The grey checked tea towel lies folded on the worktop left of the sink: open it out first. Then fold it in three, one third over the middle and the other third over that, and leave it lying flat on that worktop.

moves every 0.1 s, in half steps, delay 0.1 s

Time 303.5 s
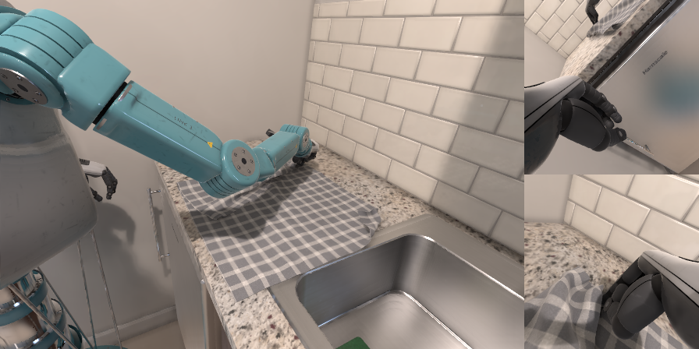C527 R537601467495591542575476562000t521544581i517548625m506544574e485561369 L385617429516598507410518459010t515466624i521441625m504440625e287583392

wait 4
R500502500
hold
R498502499
R498504499
hold
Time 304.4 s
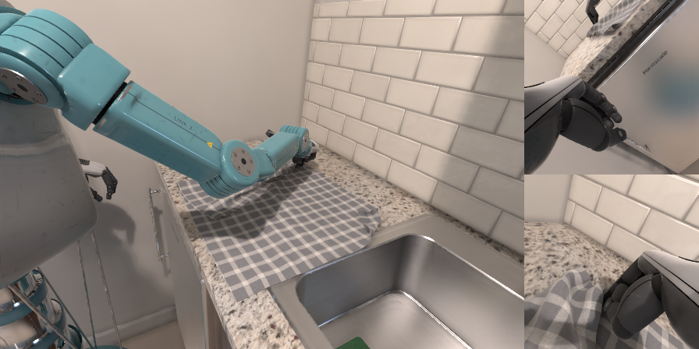C527 R536601467495591542575476562000t521544581i517548625m506544574e485561368 L385617429516598507410518459010t515466624i521441625m504440625e287583392

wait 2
R503504497
R508504488
R514504477
R518506472
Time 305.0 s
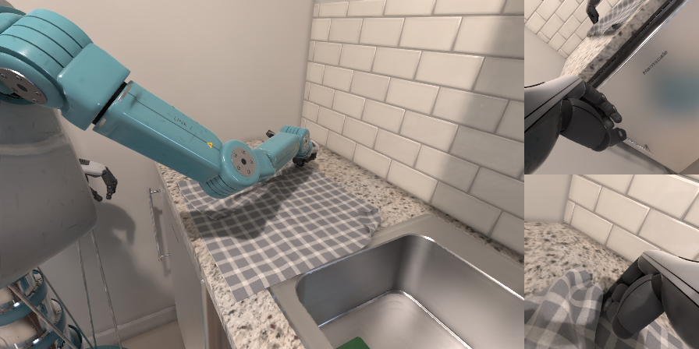C527 R537601466495591542575476562000t521544581i517548625m506544574e485561368 L384617429516598507410518459010t515466624i521441625m504440625e287583392

R518506472
R517508470
R517510470
R515510473
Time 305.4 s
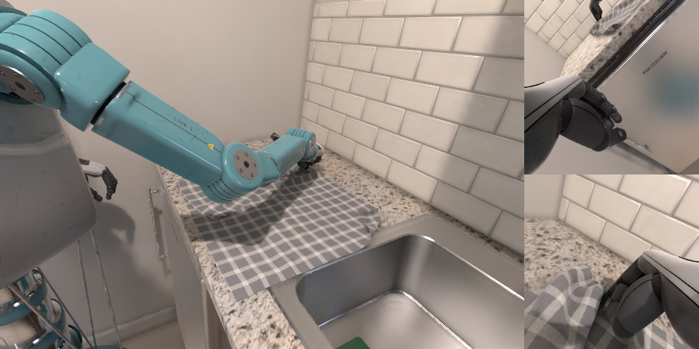C527 R540601460495590542575475562000t521544581i517548625m506544574e487561363 L384617429516598507410518459010t515466624i521441625m504440625e287583392

R513510481
R508510490
hold
R501510496i500501500
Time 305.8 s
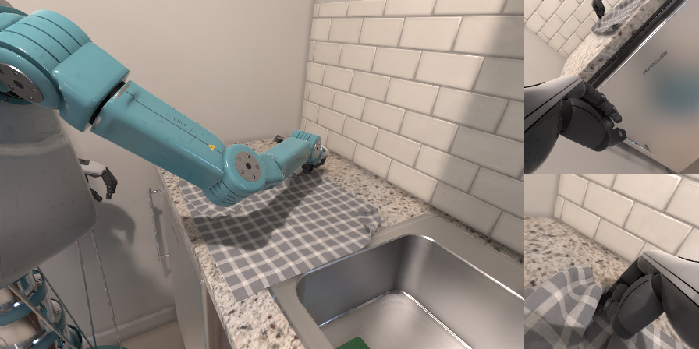C527 R542601457495590543575475562000t521544581i517547624m506544574e488560361 L384617429516598507410518459010t515466624i521441625m504440625e287583392

hold
R497510501
R492508510i500499500
R487506519
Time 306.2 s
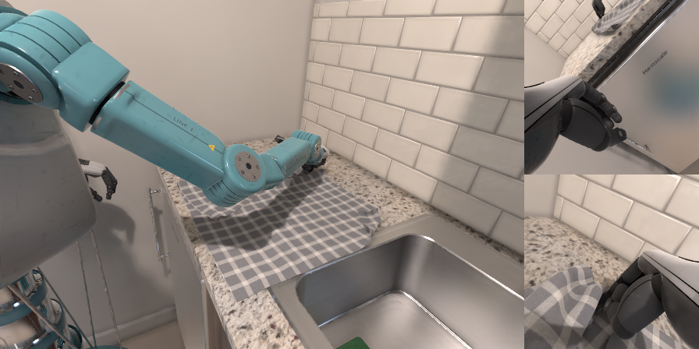C527 R543601457495590543575475562000t521544581i517548624m506544574e488560361 L384617429516598507410518459010t515466624i521441625m504440625e287583392

R483506524
R482504528i500501500
R484502528
R485500527i499502501
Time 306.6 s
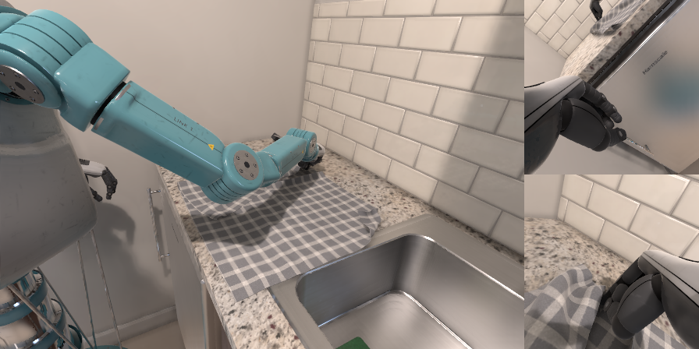C527 R540601461495591542575476562000t521544581i517546624m506544574e487561364 L384617429516598507410518459010t515466624i521441625m504440625e287583392

R486498523i499503501
R490500518
R495500509i499502501
hold
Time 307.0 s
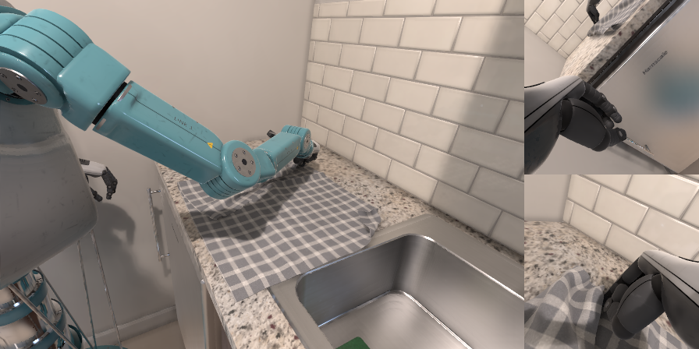C527 R537601466495591542575476562000t521544580i517548625m506544574e485561368 L385617429516598507410518459010t515466624i521441625m504440625e287583392

hold
hold
R501488498
R504476495
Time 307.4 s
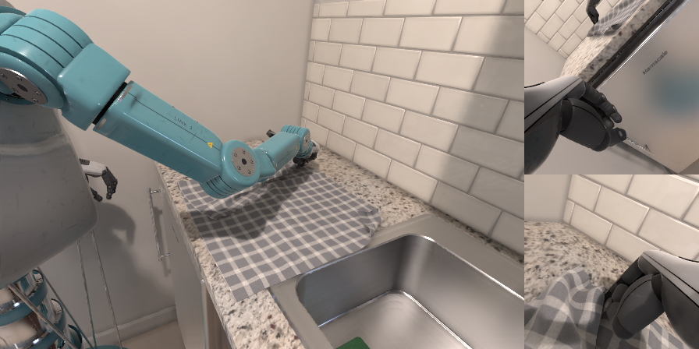C527 R537601466495591542575476562000t521544580i517548625m506544574e485561368 L385617429516598507410518459010t515466624i521441625m504440625e287583392

R505472491496496499500i500501500
R503474491493490496500
R501476490485482493500i500501500
R500480487482478492500
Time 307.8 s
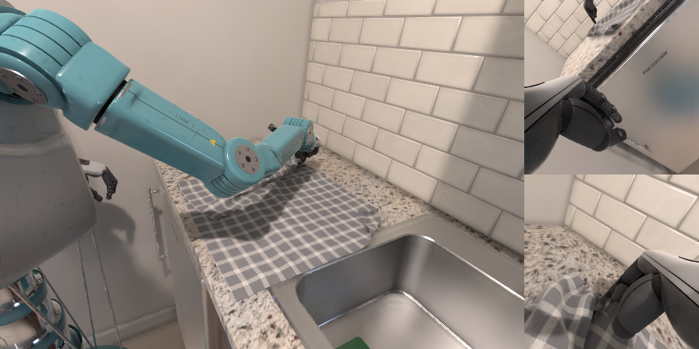C527 R538596464495592539572476565000t521544580i518546624m506544574e487559366 L385617429516598507410518459010t515466624i521441625m504440625e287583392

R501482485480476489500i500502501
R501482485479474489500i500502501
R501482485479474489500
R501482485479474489500
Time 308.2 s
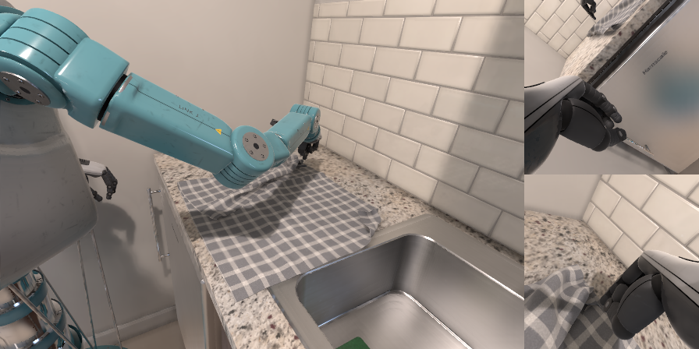C527 R538592461497597523556483581000t521544580i518547624m506544574e491554366 L385617429516598507410518459010t515466624i521441625m504440625e287583392

R501484485480476491500
R500486487482480492500
R501490492487486494500
R500492494493490496500
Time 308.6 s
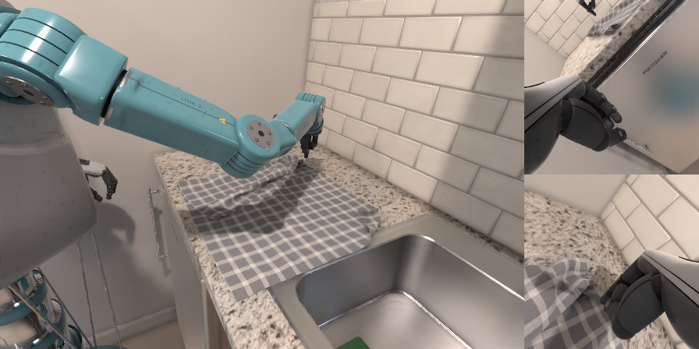C527 R538589457502600509541491591000t521544580i518547624m506544574e494549368 L385617429516598507410518459010t515466624i521441625m504440625e287583392

R501496498496496499500
hold
hold
hold
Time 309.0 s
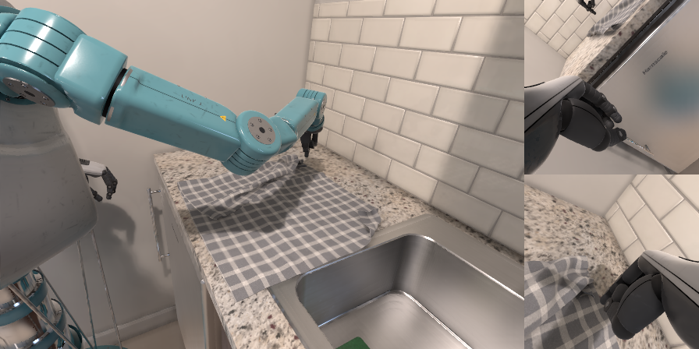C527 R538588457502600507538493592000t521544580i518547624m506544574e494547368 L385617429516598507410518459010t515466624i521441625m504440625e287583392

Ri499501500
Rt500500507i499509502m500500504
Rt498492529i499522504m499504521
Rt495468543i500546503m498526543
Rt495450534i503550499m498552544
Rt497455515i502534497m499552528
